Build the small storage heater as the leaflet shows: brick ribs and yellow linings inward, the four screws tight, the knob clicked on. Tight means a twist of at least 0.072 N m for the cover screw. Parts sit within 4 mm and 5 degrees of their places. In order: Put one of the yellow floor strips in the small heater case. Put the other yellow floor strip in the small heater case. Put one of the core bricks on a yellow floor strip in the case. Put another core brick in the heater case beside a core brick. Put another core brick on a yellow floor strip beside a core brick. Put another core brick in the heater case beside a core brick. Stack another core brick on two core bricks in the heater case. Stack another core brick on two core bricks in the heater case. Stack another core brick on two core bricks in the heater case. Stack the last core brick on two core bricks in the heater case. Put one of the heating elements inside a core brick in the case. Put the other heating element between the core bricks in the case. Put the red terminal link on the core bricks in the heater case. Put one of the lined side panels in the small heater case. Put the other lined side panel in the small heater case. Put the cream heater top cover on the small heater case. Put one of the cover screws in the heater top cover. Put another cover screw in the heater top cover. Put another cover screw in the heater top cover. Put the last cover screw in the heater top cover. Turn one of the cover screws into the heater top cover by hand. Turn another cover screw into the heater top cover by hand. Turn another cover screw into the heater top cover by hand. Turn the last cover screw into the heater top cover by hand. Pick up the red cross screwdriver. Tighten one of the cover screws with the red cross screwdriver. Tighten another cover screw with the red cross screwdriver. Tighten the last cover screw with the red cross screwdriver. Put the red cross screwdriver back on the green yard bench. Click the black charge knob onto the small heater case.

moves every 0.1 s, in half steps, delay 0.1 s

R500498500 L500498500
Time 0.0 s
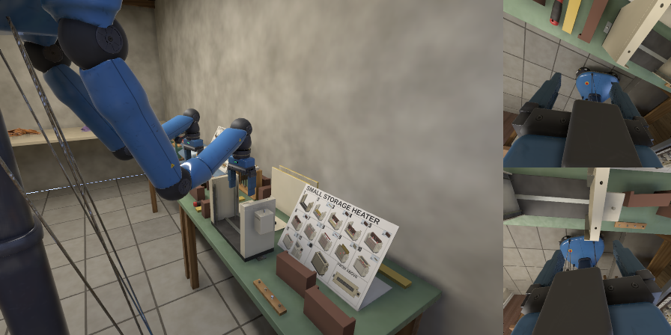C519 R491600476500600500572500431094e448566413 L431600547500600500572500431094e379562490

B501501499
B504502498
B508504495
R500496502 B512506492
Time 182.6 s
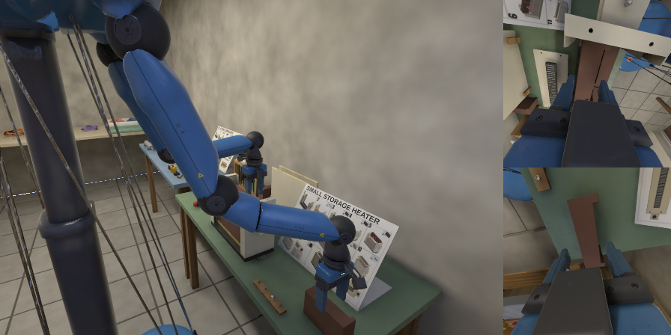C519 R558649394500600500585500553070e482564389 L503617503501600500415501447047e425564485

hold
hold
hold
L500498500
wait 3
R498506511
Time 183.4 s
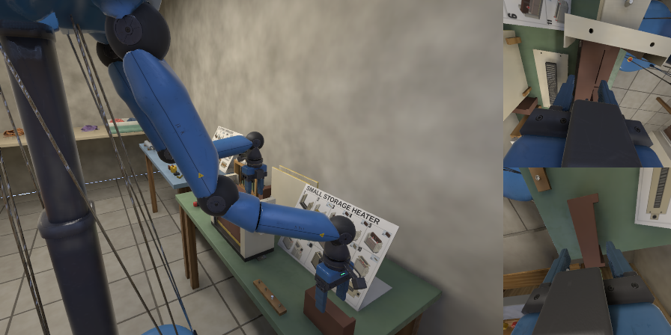C519 R558649394500600500585500553070e482564389 L503617503501600500415501447047e425564485

R496518521
R495532517
R497538507
R500528500
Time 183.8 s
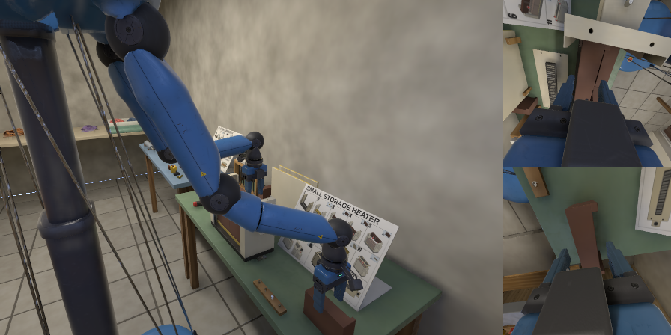C519 R557654397500600500585500553070e484563390 L503617503501600500415501447047e425564485

R500512500 L500496500
R500500500
hold
R498496500500500500460
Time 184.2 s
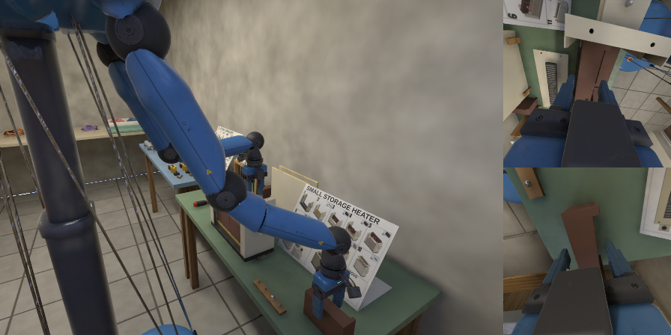C519 R557659397500600500585500553070e487562390 L503617503500600500415501447047e425564485

R500496500500500500460
R500496500500500500460
hold
R500494500500500500460
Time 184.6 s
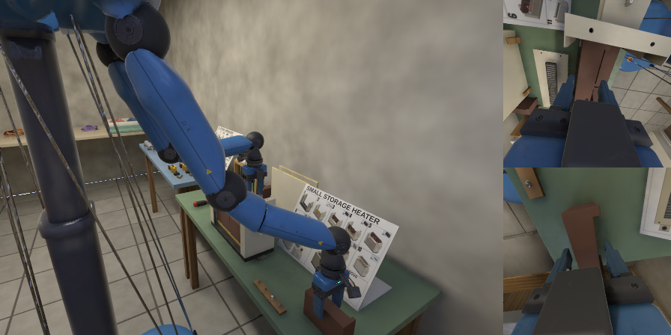C519 R557659397500600500585500553056e487562390 L503617503501600500415501447047e425564485

R500494500500500500460
hold
R500486500
R500476500
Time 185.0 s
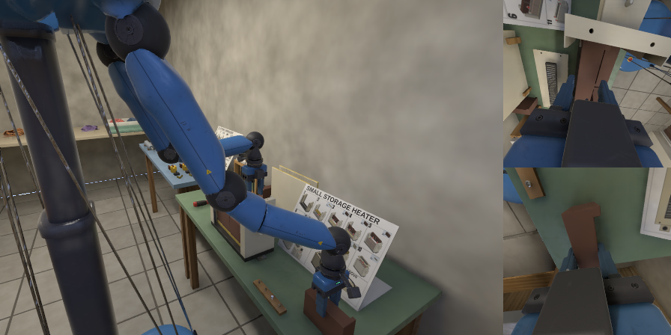C519 R557659397500600500585500553040e487562390 L503617503500600500415501447047e425564485

R502460500
R504444499 L496494501
R500436500
R498446500
